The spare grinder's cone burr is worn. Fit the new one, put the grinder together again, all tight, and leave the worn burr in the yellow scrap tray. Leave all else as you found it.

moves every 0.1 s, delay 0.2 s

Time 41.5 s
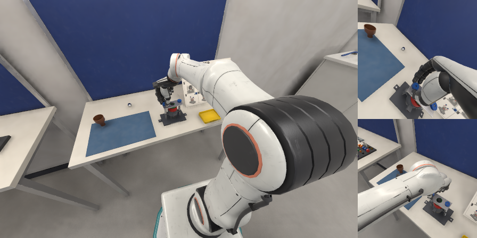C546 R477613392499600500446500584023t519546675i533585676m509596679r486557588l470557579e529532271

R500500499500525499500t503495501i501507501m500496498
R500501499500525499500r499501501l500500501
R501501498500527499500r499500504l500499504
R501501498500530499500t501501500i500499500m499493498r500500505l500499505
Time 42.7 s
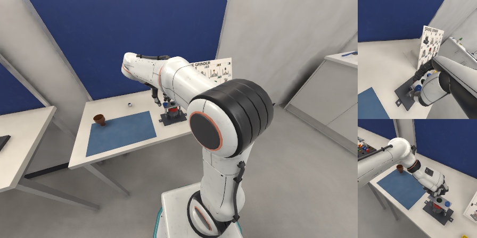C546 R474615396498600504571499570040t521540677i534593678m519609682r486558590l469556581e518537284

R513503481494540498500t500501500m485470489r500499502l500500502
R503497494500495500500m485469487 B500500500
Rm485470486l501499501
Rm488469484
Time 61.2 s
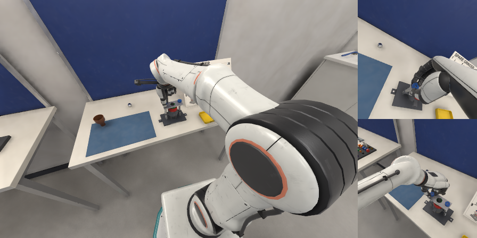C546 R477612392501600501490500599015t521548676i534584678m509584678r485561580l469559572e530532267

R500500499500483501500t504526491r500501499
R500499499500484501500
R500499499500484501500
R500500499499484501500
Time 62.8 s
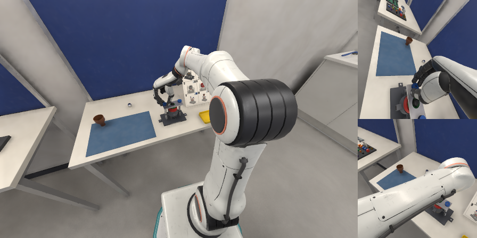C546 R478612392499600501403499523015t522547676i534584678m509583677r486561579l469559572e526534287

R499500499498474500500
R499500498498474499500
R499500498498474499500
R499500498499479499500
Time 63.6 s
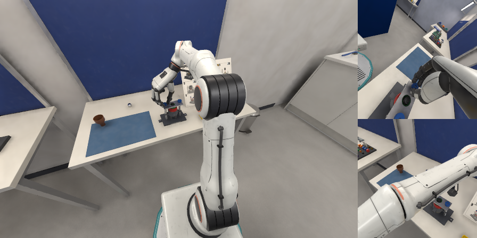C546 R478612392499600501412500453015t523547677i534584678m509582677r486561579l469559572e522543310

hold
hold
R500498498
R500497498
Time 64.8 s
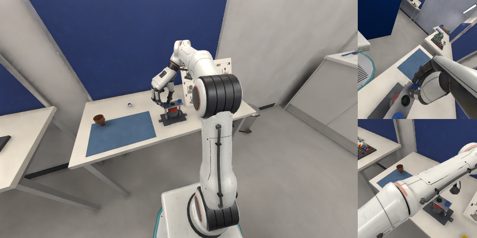C546 R478612392500600499413499451019t523543677i534585678m509584677r486561579l469559572e522544311

Rt499493499i500509500m500509500r500498505l501498505
Rt499492500l500498505
Rt499496500m500507500r500497509l501497508
Rm500503501r500499506l500499505
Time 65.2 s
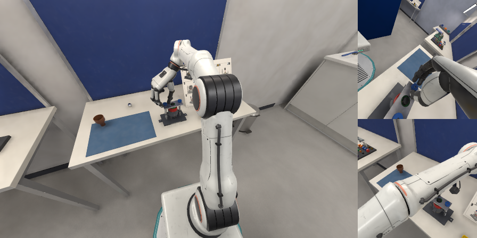C546 R478611392500600499413499451031t522539676i534591678m509591677r486560582l469558575e522544311

Rt499502500r500500505l500500504
R500501499r500500503l500500502
R500501499500503500500r500500503l501500502
R501500499500508500500l501500502
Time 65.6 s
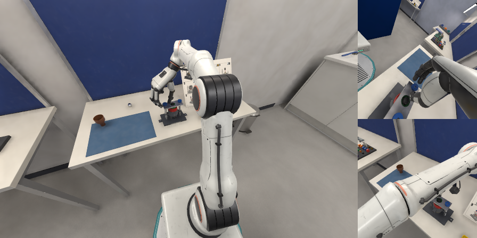C546 R478611392500600499413500451037t522537676i534595678m509595678r486558590l469556581e522544311

R502499499501515500500r500499502l501500502
R501499499501522500500l500499502
R501499499501525501500l500499501
R501498499501526501500
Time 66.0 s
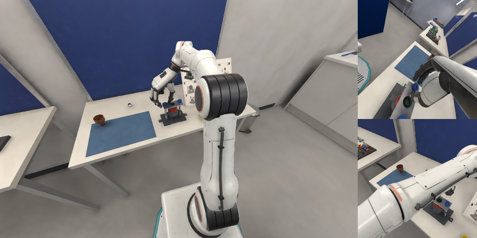C546 R478612392501600499406500466036t521538676i534595678m509595678r486558593l470556584e523542308

R501498498501527501500
R500498498502527500500
R501499499502527500500
R501499499502526500500
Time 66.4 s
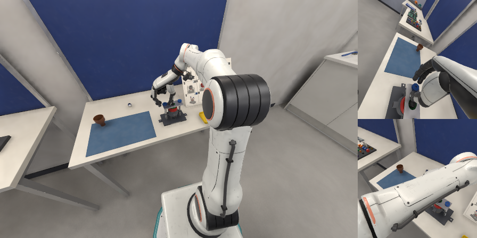C546 R478612392500600498400500505036t521538676i534595678m509595678r486557594l470555585e525537296

R501499499502526500500
R500498498502525501500
R500498498501524501500
R501499499501523500500
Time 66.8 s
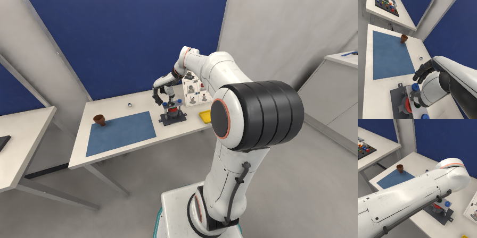C546 R477612392500600499410500544036t521538676i534595678m509595678r486557594l470555585e527533284

R500499499501521499500
R500499499502520499500
R500499499501519500500
R501499499501518500500
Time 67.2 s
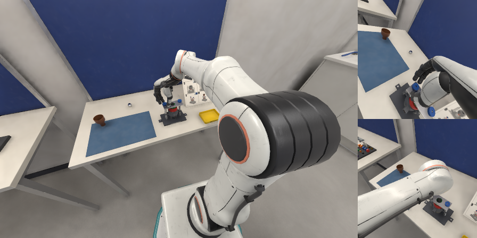C546 R477612392499600499427500568036t521538676i534595678m509595678r486557594l470555585e528532274

R500499499501517499500
R500499499501516499500
R500499499501516499500
R500499499501516500500
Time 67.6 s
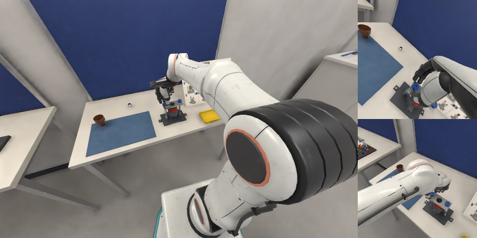C546 R477612392499600500449500586036t521538676i534595678m509595678r486557594l470555585e529532269

R500500499500516500500
R501499499500516499500
R500499500500517499500
R500499500501519499500
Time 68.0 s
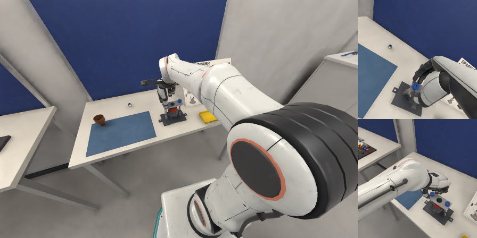C546 R477612392499600500471499596036t521538676i534595678m509595678r486557594l470555585e530532267

R500500500500520499500
R500500500500522499500
R501500500500524499500
R501500500500526499500
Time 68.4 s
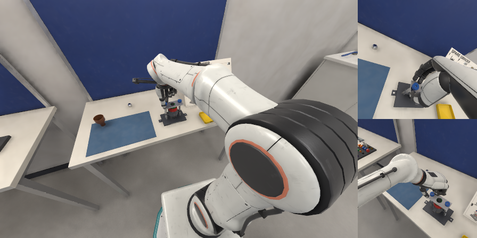C546 R477612392499600501504499600036t521538676i534595678m509595678r486557594l470555585e530532268

R501499500500526499500
R500500499499526499500
R500501499499526499500
R500501500499526499500
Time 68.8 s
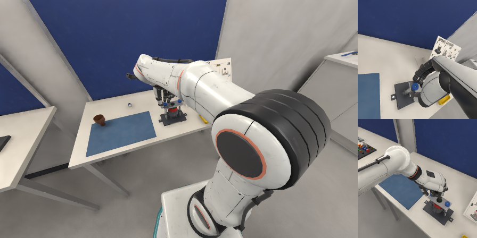C546 R477611392499600502541499591036t521538676i534595678m509595678r486557594l470555585e526532273

R501501500499527499500
R501501499499526499500
R500501499499526499500
R500500499498527500500
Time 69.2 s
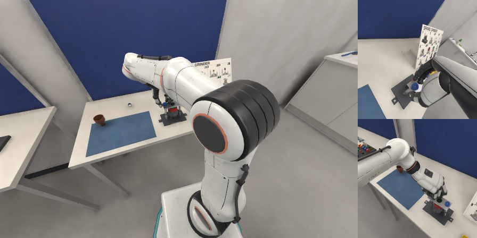C546 R477612393500600502574499568036t521538676i534595678m509595678r486557594l470555585e519534282

R500501499498527500500
R501501500499526500500
R501501499499526500500
R501500499498527500500
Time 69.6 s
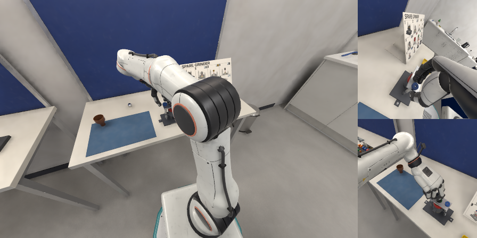C546 R477612392500600502594499533036t521538676i534595678m509595678r486557594l470555585e511537292

R501500499498524500500
R501501499498518500500
R500501498499511500500
hold
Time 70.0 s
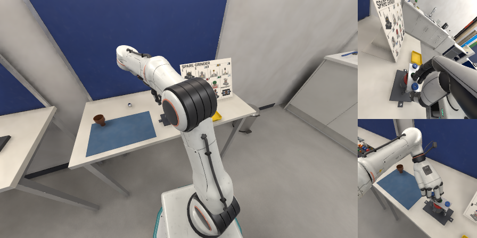C546 R478611392501600502600499497036t521538676i534595678m509595678r486557594l470555585e505543302

R501500499
hold
hold
Rt500504500i500495500m500494500
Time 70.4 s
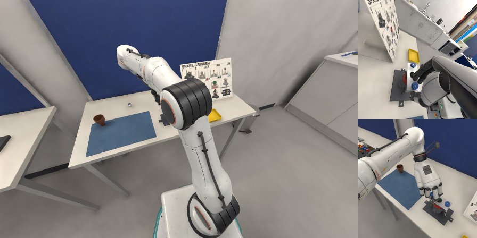C546 R478612392501600501600499491036t521538676i534595678m509595678r486557594l470555585e503545305

hold
Rt500504500i500494500m500494500
Rt500503500i500494500m500494500
Rt500503500i500494500m500494500
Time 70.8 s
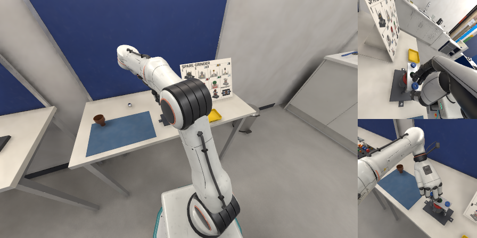C546 R478612392501600501600499491027t521541676i534590678m509590678r486557594l470555585e503545305

Rt500503501i500494500m500494500
Rt500504500i499500499m500499499
Rt500505500i499501499
Rt500505498i499495498m500495498
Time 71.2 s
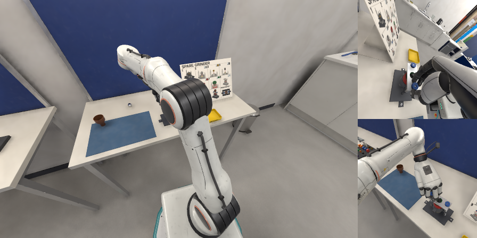C546 R478612392501600501600499491019t521545677i535585679m509585679r486557594l470555585e503545305

Rt501514496i499488498m499490497r500500497l501501497
Rt502523492i498483495m499485494r500500496l501501496
Rt502526491i497483495m499485494r500500496
R500499499500497500500r500500496l501501496
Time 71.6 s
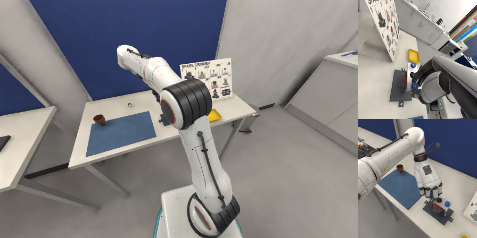C546 R478612392501600501600499491016t522547676i534585678m509584678r486557593l470556584e503545305

R500499499500492500500t502526491r500500496
R500499499500485501500r500501496l500501497
R500498499500478501500r500501496l500500497
R500498499500474500500r500501496l500501497
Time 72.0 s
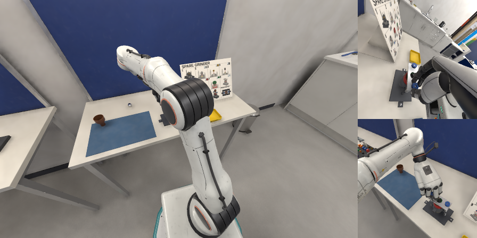C546 R478612392502600501600498499015t521547676i535584679m509583678r486557587l470557578e504544304

R500499499500473500500
R500499499500473501500r500501497l500501497
R500499499501473501500
R500499499501473501500t503526491r499502498l500501498
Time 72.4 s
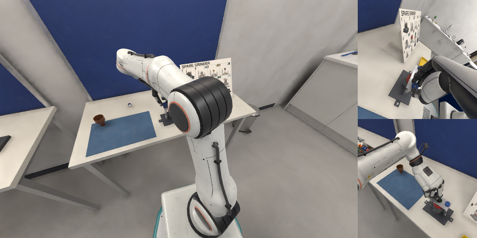C546 R478612392501600500593499536014t521547676i535583678m509583678r486558582l470558575e509539295

R500499499501473501500
R500499499501473501500
R500499499501473500500r500502499
R500499498501473500500
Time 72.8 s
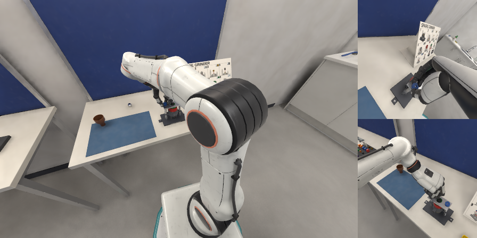C546 R477612392501600500572499570014t521547676i535583678m509583678r486560580l469559572e517534285

R500499498500473501500
R500499499500473501500
R500499499501473501500
R500499498501474501500
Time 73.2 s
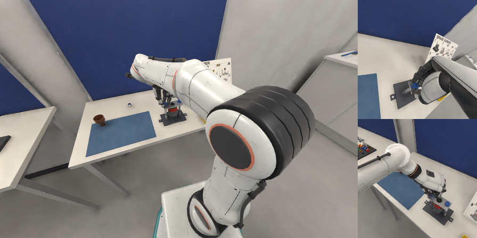C546 R477612392501600500543499590014t521547676i535583679m509583678r486561580l469559572e524532275

R500499498500475501500
R500499499500477501500
R500499499500479502500
R500499498500481502500
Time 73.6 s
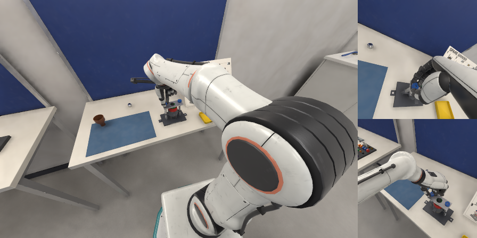C546 R477612392501600500501500600014t521547676i535583678m509583678r486561580l469559572e529532269

R500499498500482501500
R499500498500483501500
R499500498500483501500
R500499498500484501500
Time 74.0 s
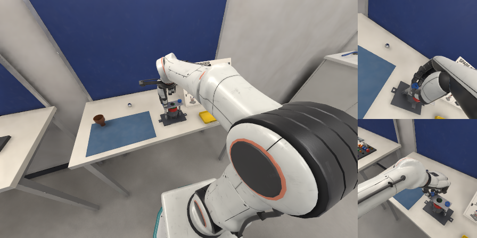C546 R477612392501600501472500596014t521547676i535583678m509583678r486561580l469559572e530532267

R500499498500484501500
R500500498499483501500
R500500498499483501500
R499499499499483501500
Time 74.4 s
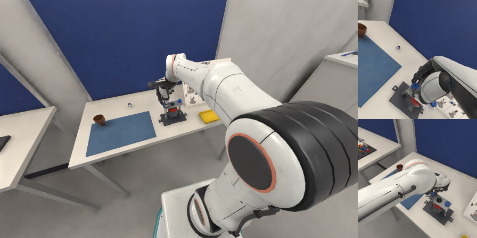C546 R478612392500600501450499586014t521547676i535583678m509583678r486561580l469559572e530532268

R499499499499481501500
R500500499499480500500
R500500499500479500500
R499500498499478501500
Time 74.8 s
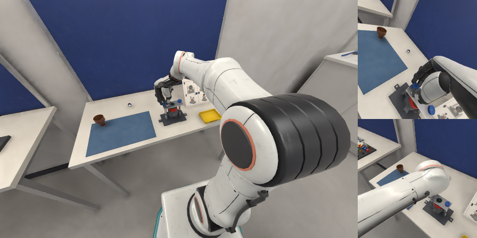C546 R478612392500600501428500569014t521547676i534583678m509583678r486561580l469559572e528532272

R499500498499477501500
R499500499499475500500
R499500499499474500500
R500500499498474500500
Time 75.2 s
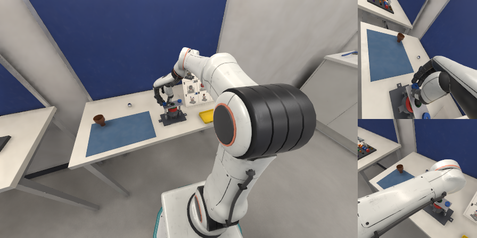C546 R477612392500600501411499545014t521547676i534582678m509583678r486561580l469559572e527533280

R500500499498474500500
R500500499499474500500t504527491
R500499499499474500500
R500500499498474500500
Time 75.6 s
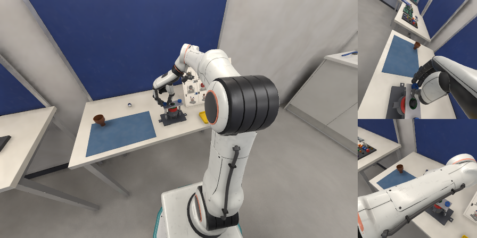C546 R478612392500600501400500507014t521546676i534582678m508582678r486561580l469559572e526536292

R500500499498474500500
R500500498498476499500
R499500498499482499500
R499500498499489499500
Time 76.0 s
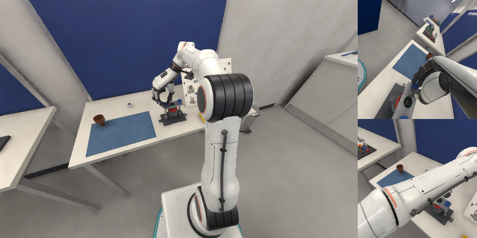C546 R478612392499600501407499464014t522546677i534582678m508582678r486561580l469559572e524540305

hold
R500500499
Rt502528490m500489495
hold
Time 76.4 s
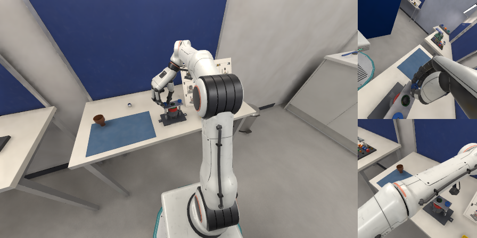C546 R476615393499600500413500451014t522546677i534582678m508581678r486561580l469559572e521546312

R500499498
R500498498
R500497498
hold
hold
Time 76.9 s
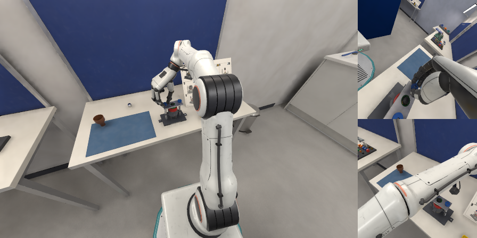C546 R476615393500600500413499451014t522546677i534582678m509581678r486561580l469559572e521547312

Rt501514496i498493498m500495498
Rt501500500i500499500m500499500
Rt500499500i500501500m500501500
Rt500499500i500502500m500502500
Rt500500499i500503500m500503500
Rt500499500i500503500m500503500
Rt500494499i500510499m500510499r500497504l500498504
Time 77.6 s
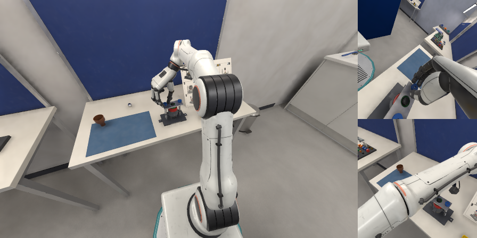C546 R478611392500600500413499451020t522542677i534584678m509583678r486561580l469559572e522544311

Rt500491499i499510499m500511499r500496505
R501499499500499500500t499495500m500508500r500497509l501497508
Rt499500500r500499507l501499505
R501500499500500500500t500503500r500500506l500500504
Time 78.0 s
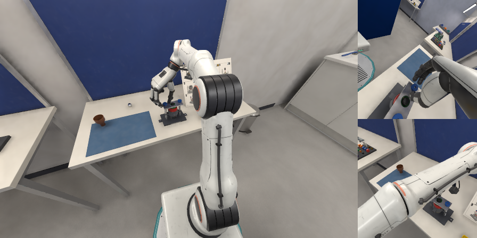C546 R478611392500600500413500451037t522535676i534594678m509594678r486558584l469557576e522544311

R501501499l500500502
R501501499500503500500r500500503l500500502
R501500499500508500500r500500503l501500502
R501499499500515500500l501500502
